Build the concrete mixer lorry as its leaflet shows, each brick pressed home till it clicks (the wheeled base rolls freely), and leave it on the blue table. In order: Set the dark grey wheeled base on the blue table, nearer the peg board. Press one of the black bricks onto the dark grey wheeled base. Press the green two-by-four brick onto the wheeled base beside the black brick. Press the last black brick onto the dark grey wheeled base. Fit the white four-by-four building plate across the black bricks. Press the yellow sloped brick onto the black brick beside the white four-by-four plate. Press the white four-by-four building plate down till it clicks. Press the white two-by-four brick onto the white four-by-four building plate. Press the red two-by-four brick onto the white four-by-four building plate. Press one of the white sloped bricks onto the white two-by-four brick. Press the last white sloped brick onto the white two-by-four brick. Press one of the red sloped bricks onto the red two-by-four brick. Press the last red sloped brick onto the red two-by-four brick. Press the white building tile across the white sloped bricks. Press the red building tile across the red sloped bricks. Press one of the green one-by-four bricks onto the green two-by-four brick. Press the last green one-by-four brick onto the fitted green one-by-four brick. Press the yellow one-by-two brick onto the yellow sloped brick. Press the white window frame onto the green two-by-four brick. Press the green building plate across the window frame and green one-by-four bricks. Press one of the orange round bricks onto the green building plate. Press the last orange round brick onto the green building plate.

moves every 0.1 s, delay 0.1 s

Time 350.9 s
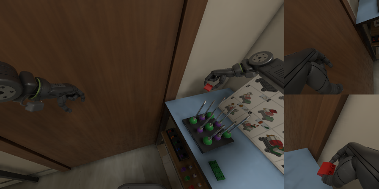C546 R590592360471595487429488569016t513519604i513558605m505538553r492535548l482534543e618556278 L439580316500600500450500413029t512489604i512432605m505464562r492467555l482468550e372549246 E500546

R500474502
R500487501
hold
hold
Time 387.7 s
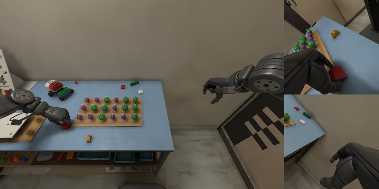C546 R569579327501600500483500598026t513513605i513566605m505537562r492533556l482533550e629551255 L403625321500600500400500501020t513483604i512438605m505464562r492467555l482468550e374555255 E500546

Lt500497500i500504500
Lt500497500i500504500
Lt500499500i500502500
Lt500494499i501506499m500500499r500499499l500499499
Lt501489497i502511497m500500497r500500497l501500498
Lt501487497i502513497
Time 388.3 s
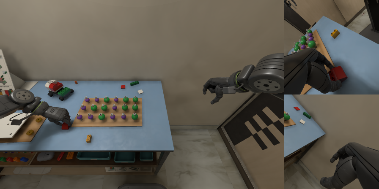C546 R569579327501600500483500598026t513513605i513566605m505537562r492533556l482533550e629551255 L403625321500600500400500501017t512481604i513440605m505464562r492466555l482467549e374555256 E500546

Lt501486497i501513497m500500497r500500498l501500498
Li501513497m500500497r500500498l501500498
Lr500500498
L500498499t501487497m500500497r500500498l500500498
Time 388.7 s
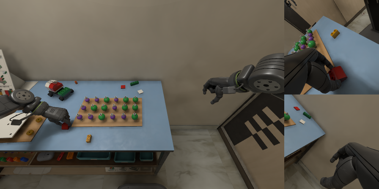C546 R569579327501600500483500598026t513513605i513566605m505537562r492533556l482533550e629551255 L403625321500600500400500501015t513480604i512441605m505464558r492466552l483467547e374555255 E500546

L500495499
L500485499500498500500m500500497r500500498l500500498
L500470499500493499500
L500458499500487499500
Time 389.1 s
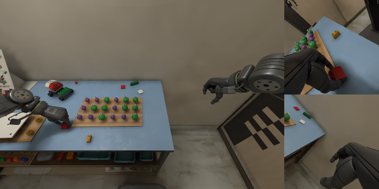C546 R569579327501600500483501598026t513513605i513566605m505537562r492533556l482533550e629551255 L403623321500600500400500500015t513480604i512441605m506464555r492467550l482467545e374555255 E500546

L500453499500481498500m500499499r500499498l500499499
L500454499500478497500
L500455499501475497500
L500456499501475496500
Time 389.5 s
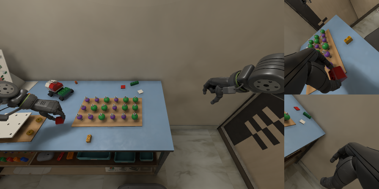C546 R569579327501600500483500598026t513513605i513566605m505537562r492533556l482533550e629551255 L402609321502600500402502480016t513480604i512441605m505463553r492466548l482466544e373553248 E500546

L500456499501474497500
L500456499501475496500
L500456499501475497500
L500457499502475497500e500504479
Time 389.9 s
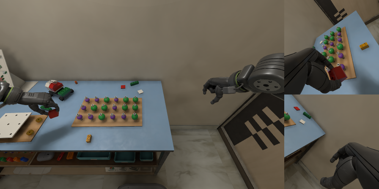C546 R569579327501600500483501598026t513513605i513566605m505537562r492533556l482533550e629551255 L402596321505600503411506454016t513480604i512441605m505463553r492466548l482466544e372553239 E500546

Re501503501 L500456499502474497500e500505481
L499457500502474497500
L497458504502474497500
L494462511502475498500
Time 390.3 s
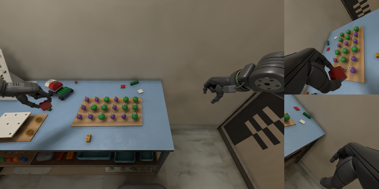C546 R569578327501600500483500598026t513513605i513566605m505537562r492533556l482533550e629550255 L402581321507600506427509432016t513480604i512441605m505463553r492466548l482466544e372553233 E500546

L490468519503475498500
L487474526503474498500
L484481531503474498500
L483487534503474499500
